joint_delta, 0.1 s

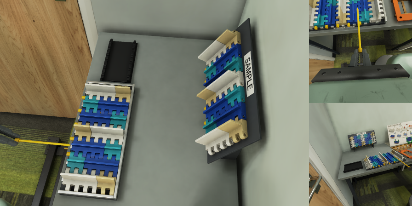R joints -81 9 18 131 -51 60 133, 131 353 901, 64 1 -76, 1 -100 0, 10. Torso joints 400. Base. Camera 568 16 1695, -5 53 -84, 99 10 0

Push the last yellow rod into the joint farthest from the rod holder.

R484472519567514489546490 B500500500
